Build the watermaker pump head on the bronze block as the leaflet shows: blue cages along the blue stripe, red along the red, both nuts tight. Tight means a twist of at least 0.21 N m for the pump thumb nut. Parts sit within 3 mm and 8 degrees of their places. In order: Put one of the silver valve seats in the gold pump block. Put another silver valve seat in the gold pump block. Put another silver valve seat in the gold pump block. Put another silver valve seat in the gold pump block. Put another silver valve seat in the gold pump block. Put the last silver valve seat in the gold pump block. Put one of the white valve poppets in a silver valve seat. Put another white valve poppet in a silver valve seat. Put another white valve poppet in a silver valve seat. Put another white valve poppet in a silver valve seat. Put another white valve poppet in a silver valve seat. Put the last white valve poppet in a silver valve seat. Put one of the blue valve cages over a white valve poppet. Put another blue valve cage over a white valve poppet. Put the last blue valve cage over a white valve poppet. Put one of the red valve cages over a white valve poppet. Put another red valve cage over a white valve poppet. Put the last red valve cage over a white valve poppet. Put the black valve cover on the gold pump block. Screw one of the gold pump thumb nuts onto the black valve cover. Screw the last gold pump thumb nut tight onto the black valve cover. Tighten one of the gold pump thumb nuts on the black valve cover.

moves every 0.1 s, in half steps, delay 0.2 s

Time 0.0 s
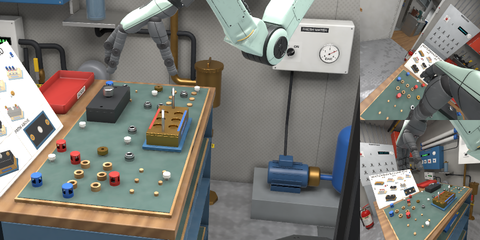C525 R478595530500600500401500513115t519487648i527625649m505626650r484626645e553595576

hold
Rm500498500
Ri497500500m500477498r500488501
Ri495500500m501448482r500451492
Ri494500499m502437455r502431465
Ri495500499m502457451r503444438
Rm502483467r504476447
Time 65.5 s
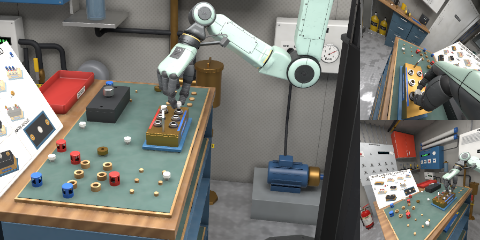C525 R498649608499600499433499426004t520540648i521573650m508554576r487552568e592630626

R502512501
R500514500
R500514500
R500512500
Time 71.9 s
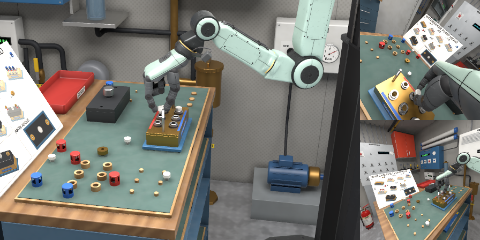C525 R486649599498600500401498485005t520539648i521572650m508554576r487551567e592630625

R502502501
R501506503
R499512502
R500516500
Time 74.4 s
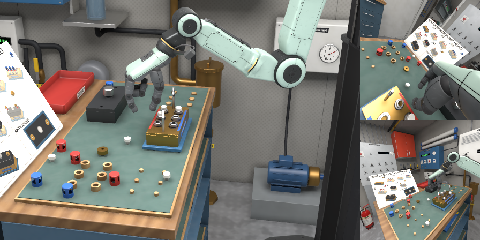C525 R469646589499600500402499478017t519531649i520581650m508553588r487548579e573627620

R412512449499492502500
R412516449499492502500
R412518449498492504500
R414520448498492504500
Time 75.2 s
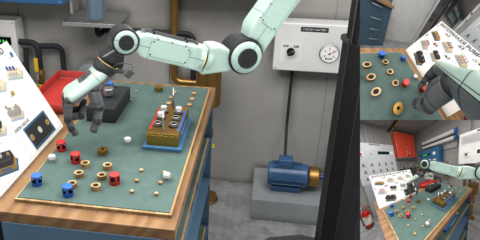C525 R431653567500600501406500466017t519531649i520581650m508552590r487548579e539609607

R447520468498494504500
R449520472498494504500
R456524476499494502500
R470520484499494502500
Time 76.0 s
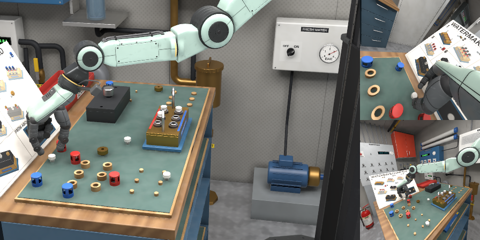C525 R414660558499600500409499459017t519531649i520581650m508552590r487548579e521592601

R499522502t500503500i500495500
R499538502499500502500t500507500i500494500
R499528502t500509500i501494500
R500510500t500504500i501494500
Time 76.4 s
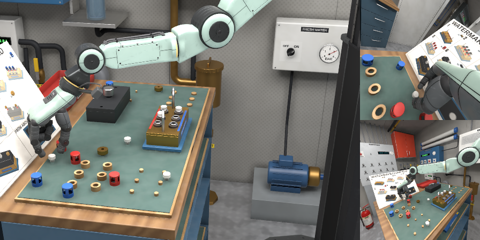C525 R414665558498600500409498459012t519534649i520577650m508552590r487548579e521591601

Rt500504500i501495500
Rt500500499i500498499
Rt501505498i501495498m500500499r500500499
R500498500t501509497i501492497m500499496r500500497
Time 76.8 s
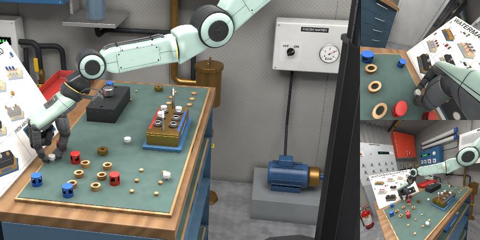C525 R414666558498600499409498459006t519538649i521573651m508553590r487548579e521591601

R507482504t501510497i501491497r500500496
R519466511t501509498m500500496r500500496
R534466517m500500496r500500497
R543472521m500500496r500500497
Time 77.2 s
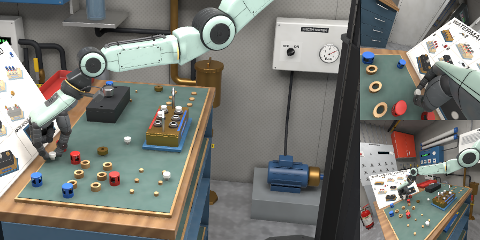C525 R416662559498600499409498459004t519539648i521572650m508552586r487548575e524595602

R548476524t501509498m500500496r500501497
R556478526
R565478531m500500496r500501497
R574478536
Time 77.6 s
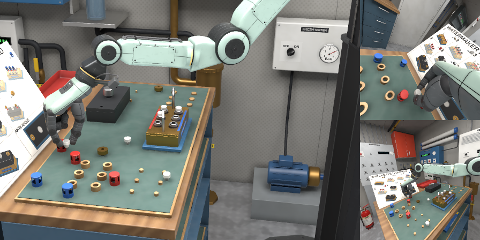C525 R427656564497600499409497459004t519539648i521572650m508552581r487549571e536607607

R581478540m500501497r500501497
R586480543
R588480544
R588482544m500501499r500502499
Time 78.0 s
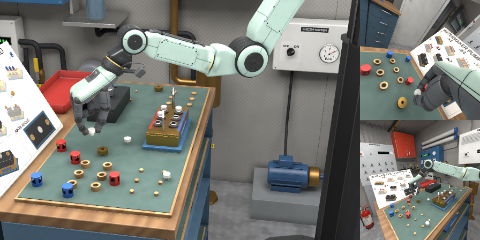C525 R445651572497600499409496459004t519539648i521572650m508553577r487550568e552618613

R588484544
R588488544
R588490544
R589490542
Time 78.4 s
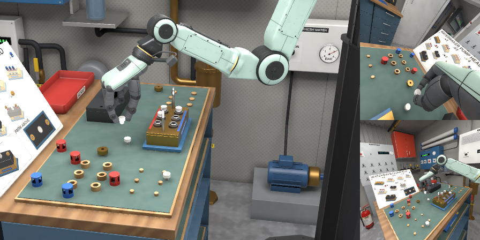C525 R464647581497600499409496459005t519539648i521572650m508554576r487552567e568625618

R590492543
R589498545
R584504542
R574512536
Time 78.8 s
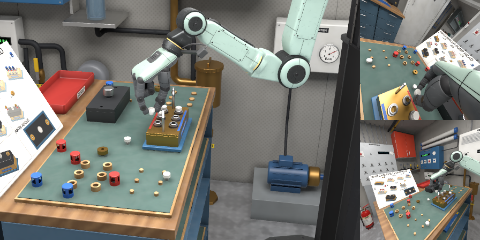C525 R484645591497600499409497459005t519539648i521572650m508554576r487552567e586629624

R552520526
R528522515
R511514506
R502504501
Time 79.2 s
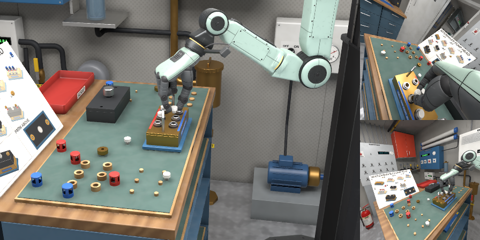C525 R496649597497600499409497459005t519539648i521572650m508554576r487552567e600630626

hold
hold
R502504501
R501508503
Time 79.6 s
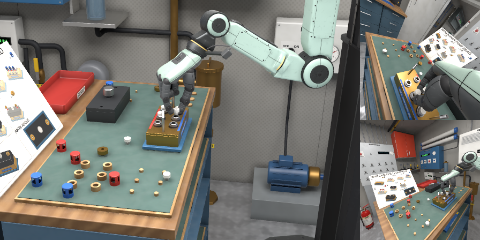C525 R497649597498600499409498459005t519539648i521572650m508554576r487552567e600630626

R499512502
R499514502
R500514500
R500512500
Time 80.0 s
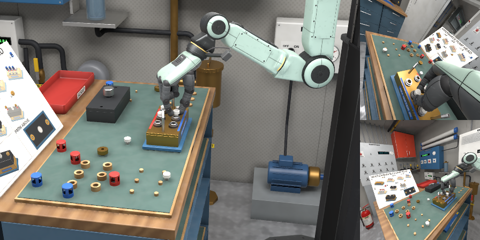C525 R497652597498600499409498459005t519539648i521572650m508554576r487552567e601630626

hold
hold
hold
R500502500500498500500t501505499i501496499
R500500500500496500500t499500500i500499500
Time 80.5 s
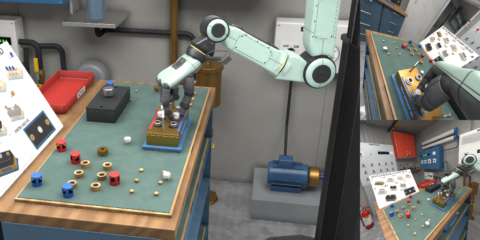C525 R497653597498600499409498459005t519539648i521572650m508554576r487552567e602630627

Rt500499500i500501500
hold
Rt501499500i500501500
Ri500501500
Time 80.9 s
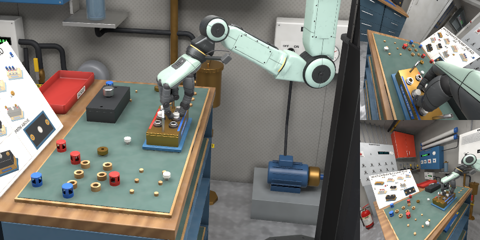C525 R497653597498600499410498457007t519538648i521574650m508554576r487552567e601630627

Rt500495500i499505500m500500501r500500501
R500496500t500494500i499506500m500501504r500498505
R500480500500502500500i499505500m500499508r500498506
R502462496500506500500m500496507r500499506
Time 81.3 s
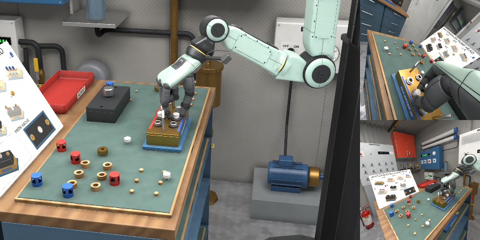C525 R497653597498600499410498457014t519533648i521578650m508554578r487551569e601630627

R512448475496510498500i500501500m500499507r500499506
R521444445495512497500m499500506r500499506
R523458421494514499500m500500503r500499504
R523478405492514498500m500500502r500499502
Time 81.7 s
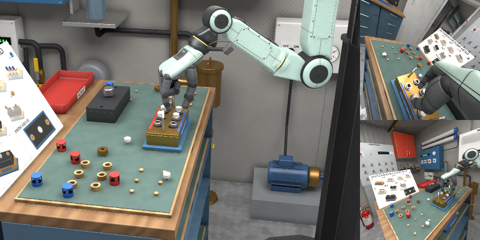C525 R499642591499600497407498464016t519531648i520581650m508552587r487549577e598630626

R518494398492514498500
R508506395492514498500
R494514394492514498500
R485522398492512498500
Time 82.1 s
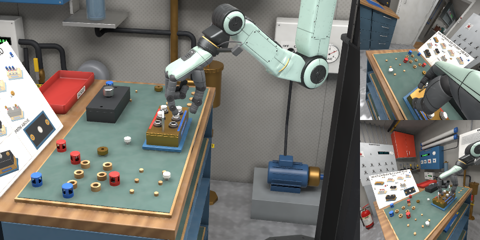C525 R502640569499600492403497475016t519531648i520581650m508552589r487548579e593630624

R476532402492512498500
R468540409492514498500
R462550420492514498500
R463558431492512498500
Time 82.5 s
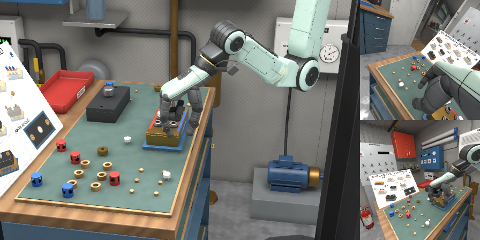C525 R497647547500599487401498485016t519531648i520581650m508552589r487548579e585628615

R472560455493508501500
R485552478495506502500
R493532496
R496510503
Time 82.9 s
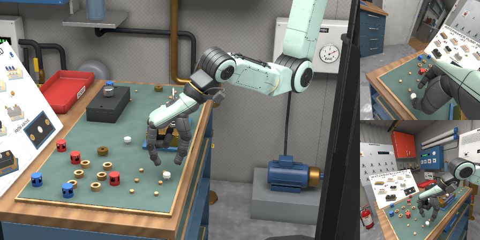C525 R491659535500599484400499493016t519531648i520581650m508552589r487548579e581627610

hold
hold
R500520500t500501500i500499500
R500536500t500505500i500495500
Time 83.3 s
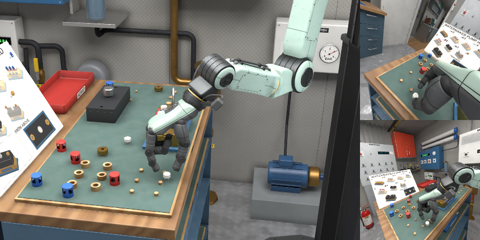C525 R491660535499599483400498493016t519531648i520581650m508552589r487548579e581627610

R499528502t500508500i501492500
R499510502t500509500i500495500
Rt500503500i501495500
Rt500498500i500499500
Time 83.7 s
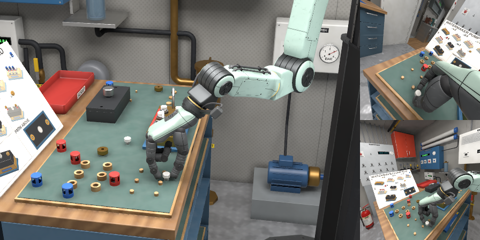C525 R491666535499599483400498493006t520538649i521575650m508552589r487548579e582627611

Rt500502499i500495499
R502498501t501507498i501493498m500500497r500500497
R508480511498498499500t501510497i501491497m500500496r500500496
R517460523498496499500m500500496
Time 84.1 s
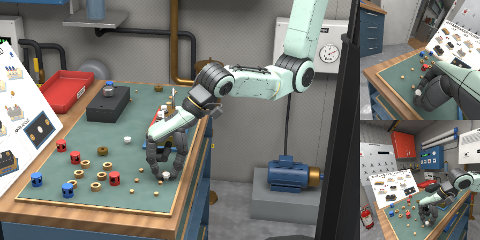C525 R491666536499599483400498493005t520538648i521573650m508552588r487548579e582627611

R528446545500494500500t500510498i501491498m500500496r500500497
R538440564500492500500m500500496r500500497
R535438577501490498500t501509498m500500496r500500497
R528440582501490498500m500500496r500501497
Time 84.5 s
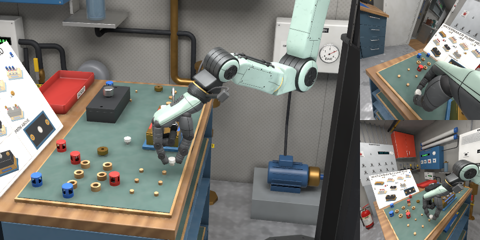C525 R497655545500598482401498489004t519540648i521573650m508552583r487548574e587629617

R518444588501492498500m500500496r500501497
R506450592501490498500
R493460596503490499500i502491497m500501497r500501497
R481474597503490499500
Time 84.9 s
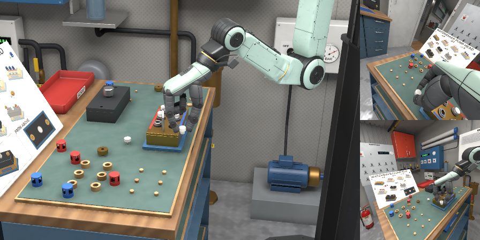C525 R501642564501598482402498481004t520540648i521572650m508553578r487549570e593630623

R472504587501490498500
R467532576501492498500i501491497r499502499
R476548548502494501500
R488548521502496501500
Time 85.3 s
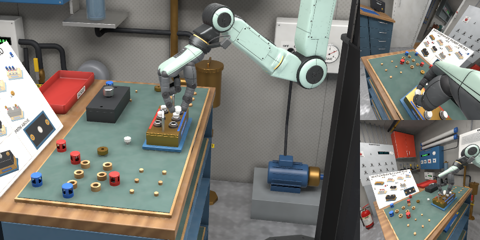C525 R496642583503598482403499474004t520540648i522572650m508554576r486551568e594630625

R497530505
hold
hold
R500500500
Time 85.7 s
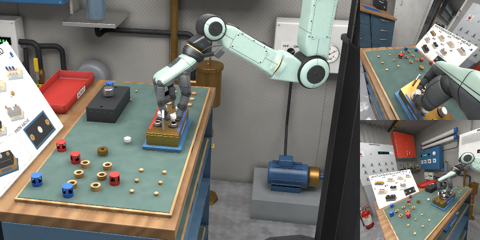C525 R495649586503598483404499472004t520540648i521572650m508554576r486552567e597630626

hold
R502502501
R502506501
R501510503
R499514502
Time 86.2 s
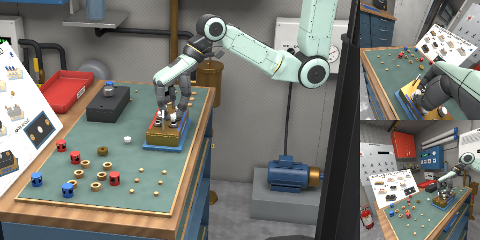C525 R495649586503598483404498472004t520540648i521572650m508554576r486552567e597630626

R500514500
R500512500
R500508500
hold
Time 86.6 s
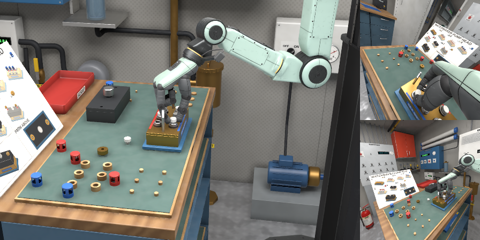C525 R495652586503598483404499472004t520540648i521572650m508554576r486552567e598630626

hold
R500498500500498500500t501507498i501493498
R500498500500496500500t500503499i500497499
Rt500499500i500501500
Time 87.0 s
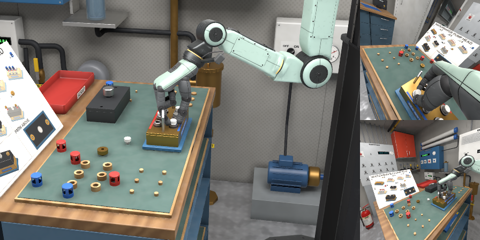C525 R495653586503598483404498472004t520540648i521572650m508554576r486552567e599630626

hold
R500500500t500499500
Rt500499500i500501500
Rt500497500i499503500
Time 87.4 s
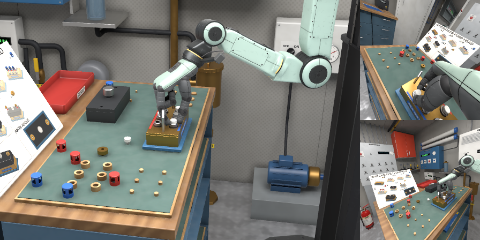C525 R495653586504598483404498471007t519538649i521574650m508554576r486552567e598630626

R500496500t500494500i499507500m500500502r500499503
R500480500500502500500m500497505r500499506
R494466499502504501500m500499508r500499506
R466464495506500501500m500500505r501499506
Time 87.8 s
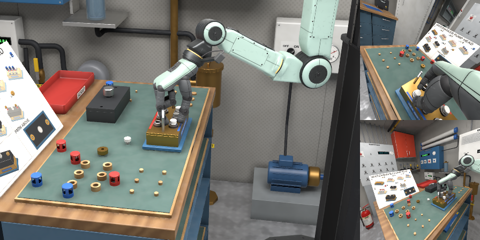C525 R495651586503598483404498471015t519532649i520580650m508552578r486551571e598630626

R431472492510496503500m500500503r501498505
R408496488511494504500m500500503r500498505
R402524487513494505500r500499503
R407542490513496505500m499500503
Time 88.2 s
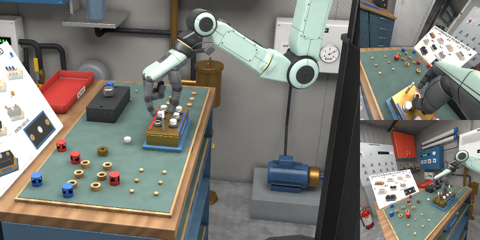C525 R482646585502599489405498469016t519531648i520581650m509552584r487549578e583629623

R420552492511496504500m499500503
R444554494509496505500
R468550496506498506500m500501502
R488530498
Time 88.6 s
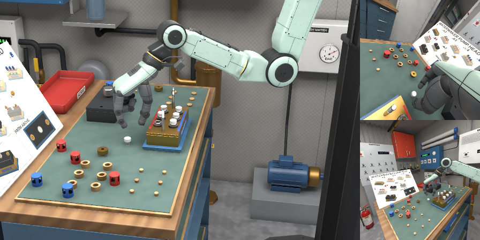C525 R464656583500600498406500466016t519531648i520582650m508552588r487549579e570626619

R500510500
hold
hold
R498520499t500501500i500497500
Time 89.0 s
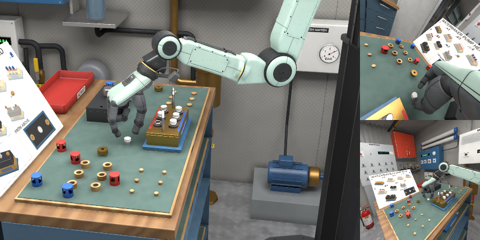C525 R462660583499600499406498466017t519531648i520582650m508552589r487549579e570626619

R498538499t500505500i500494500
R500530500t500508500i500494500
R500510500t500506500i500494500
Ri501494500
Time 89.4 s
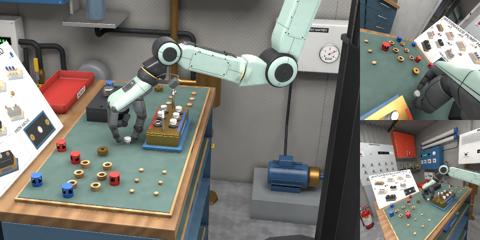C525 R462666583499600499406498466010t519536649i521577650m508552589r487549579e572626619

Rt500503500
Rt500502499i500497499
R500498500t501506498i501494498m500500498r500500498
R504478500t501510497i501490497m500500496r500500496
